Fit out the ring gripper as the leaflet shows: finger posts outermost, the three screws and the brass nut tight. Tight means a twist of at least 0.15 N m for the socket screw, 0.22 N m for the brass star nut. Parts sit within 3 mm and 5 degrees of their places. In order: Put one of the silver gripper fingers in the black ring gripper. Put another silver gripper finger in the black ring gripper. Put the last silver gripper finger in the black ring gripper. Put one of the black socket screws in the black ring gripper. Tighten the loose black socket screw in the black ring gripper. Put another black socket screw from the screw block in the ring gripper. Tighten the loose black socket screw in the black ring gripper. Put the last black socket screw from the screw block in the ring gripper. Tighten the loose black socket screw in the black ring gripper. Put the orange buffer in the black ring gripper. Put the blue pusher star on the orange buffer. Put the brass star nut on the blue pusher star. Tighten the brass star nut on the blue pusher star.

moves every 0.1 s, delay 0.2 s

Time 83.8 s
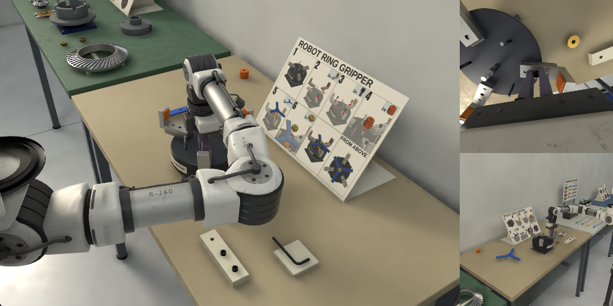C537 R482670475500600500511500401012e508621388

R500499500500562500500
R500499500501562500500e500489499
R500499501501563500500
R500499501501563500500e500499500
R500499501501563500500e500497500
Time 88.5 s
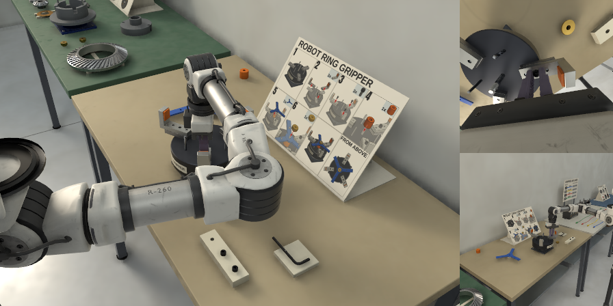C537 R481670475500600500499500400012e508618388

R500500500500523500500e500498500
R500500500500543500500
R500500500500554500500e500498500
R500500500500557500500
R500500500501557500500e500496499
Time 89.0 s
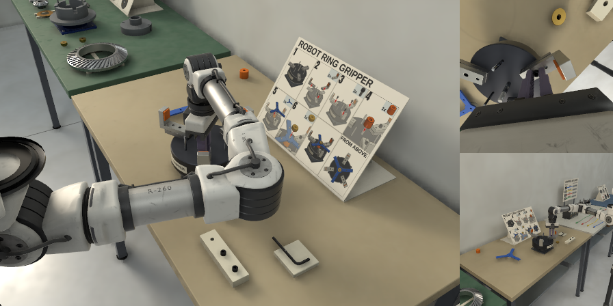C537 R481670475500600500450500413012e508617388

R500500500501557500500
R500500500500557500500
R500500500500557500500e500498500
R500500500501557500500
R500500500501557500500e500496499
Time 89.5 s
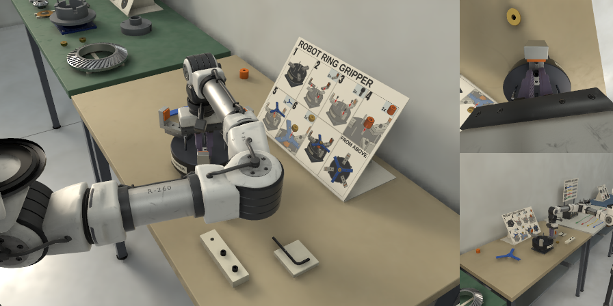C537 R482670475500600500401500487012e508617388

R500500500501557501500
R500500500500557501500e500499500
R500500500500557501500
R500500500500557500500e500495499
R500500500501557500500
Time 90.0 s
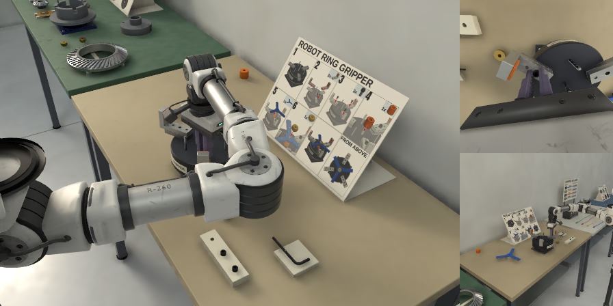C537 R482670475500600500437500578012e508616388

R500500500501558500500
R500500500500558500500e500497500
R500500500500558500500
R500500500501557500500e500495499
R500500500501554500500
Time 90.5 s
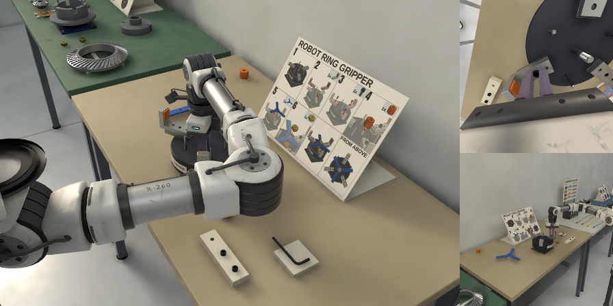C537 R482670475500600500543500590012e508614388

R500500500500535500500
R500500500500514501500
hold
hold
R500500500500501500514
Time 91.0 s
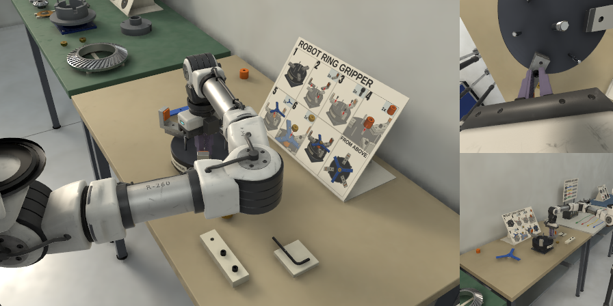C537 R482670475500600500581500558012e508614388

R500500500500501500508
hold
hold
R500493500
R500482500
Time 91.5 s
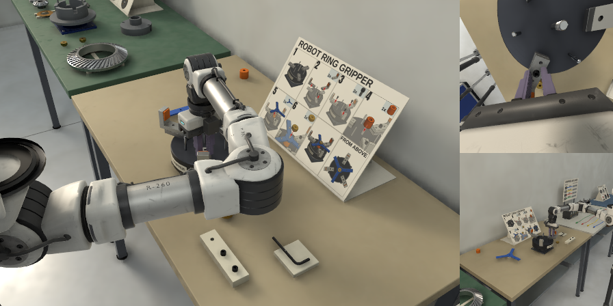C537 R482670475500600500582500558020e508614388

R500468499500497500500
R500457495500492500500e498477498
R502457486500481500500e500478487
R505468473500464500500e503489475
R507484464499452500508e505502468
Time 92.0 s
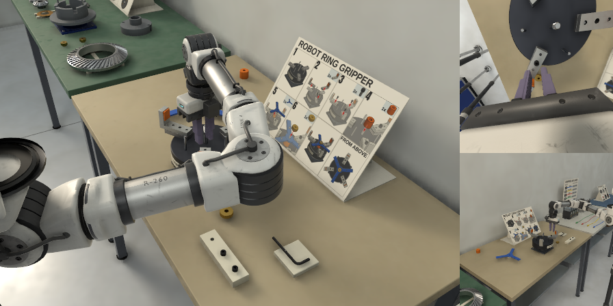C537 R482655473500600500577500564020e508608387

R508499461499447499500e504500461
R508511461499446499500e502500459
R508517461499446500500e501508460
R508522461499446501500e501522459
R508525461499446500500e499526459
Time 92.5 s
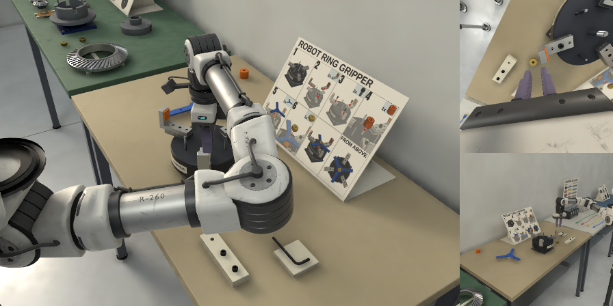C537 R486653453501600500491500600028e510607366

R508528461499446500500e496525459
R508530461499446500500e493525459
R508532461499446500500
R508534461499446500500e487524457
R507536462499448500500e484520458
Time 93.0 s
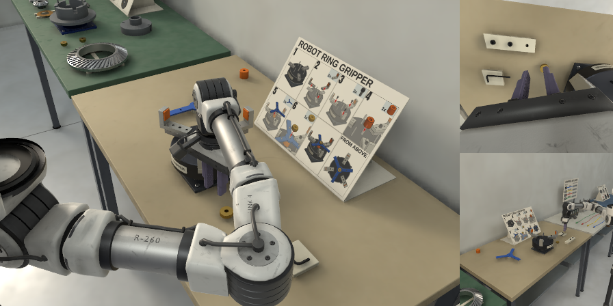C537 R490668433500600500413500549028e507621344

R507537464499451500500e482519460
R506534471499460500500e484515467
R504528481500473500500e488511479
R502517490500485499500
R501507496
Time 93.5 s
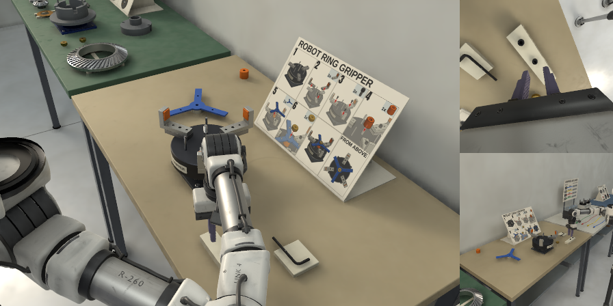C537 R494685417499600500403499475028e499630326

R500502499499498500500
R500500500
R500500500500500500500
R500503500
R501510501
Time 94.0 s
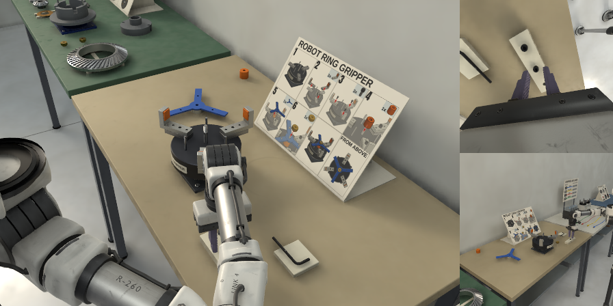C537 R494687416500600500405500469028e499630325

R501514501
R500514501
R500509500
R500504500
hold
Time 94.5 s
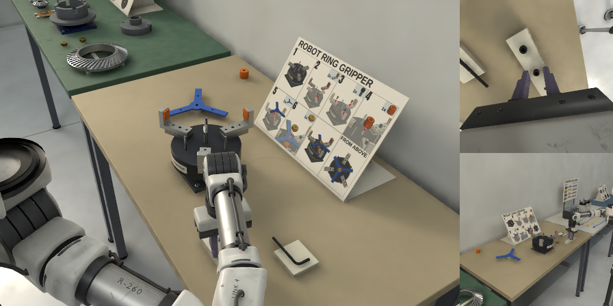C537 R494692416500600500405500469028e498633325

hold
R500500500500500500472
hold
hold
hold
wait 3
